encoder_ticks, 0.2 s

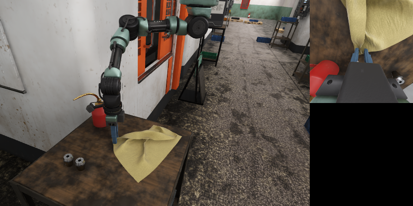R joints 62 90 -121 83 94 -60 -90, 474 -190 894, -2 -1 -100, 94 34 -2, 16. Torso joints 683. Camera 958 143 1412, -81 -28 -51, -36 93 5
2748,3075,670,2996,3123,1363,1029,16,683

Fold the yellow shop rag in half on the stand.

2748,3075,669,2998,3121,1364,1032,13,683
